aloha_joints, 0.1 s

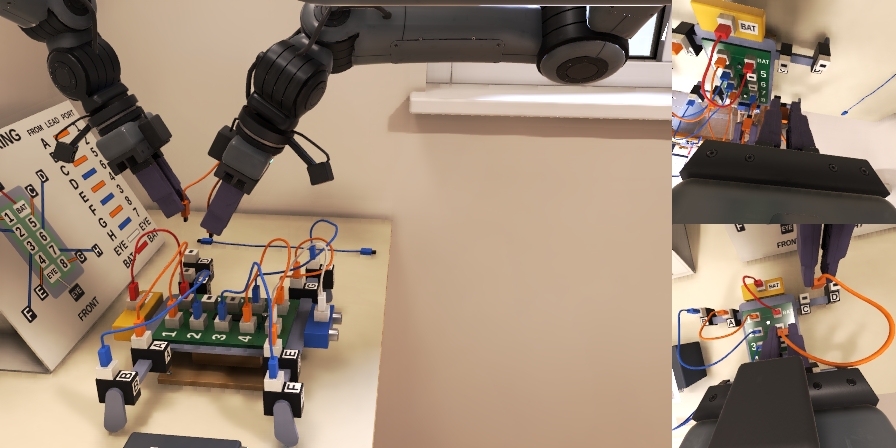R joints 50 -4 -85 86 -57 -38 73, 315 237 187, 7 48 -87, 99 -14 0, 13. L joints 58 70 -85 103 -57 12 20, 376 304 186, -7 -49 -87, 99 -14 0, 13. Torso joints 610. Base. Camera -465 99 504, 92 -2 -38, -2 -100 0
[1.005, 1.226, -1.484, 1.793, -0.989, 0.210, 0.356, 0.14, 0.877, -0.061, -1.484, 1.500, -0.990, -0.657, 1.272, 0.14, 0.610, 0.000, 0.000, 0.000]

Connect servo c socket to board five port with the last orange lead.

[1.009, 1.220, -1.482, 1.786, -0.993, 0.211, 0.356, 0.00, 0.880, -0.059, -1.481, 1.498, -0.992, -0.652, 1.269, 0.00, 0.610, -0.008, 0.002, 0.006]
